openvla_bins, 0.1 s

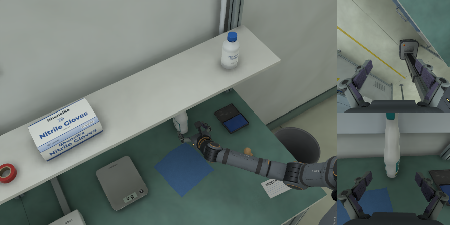R 99 71 1612, -34 -38 86, 91 -37 19, 106. L 82 567 820, 6 57 82, 27 -80 54, 106. Camera 1469, -6 -57 -82

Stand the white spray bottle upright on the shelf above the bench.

125 124 132 128 128 128 248 128 128 128 128 128 128 255
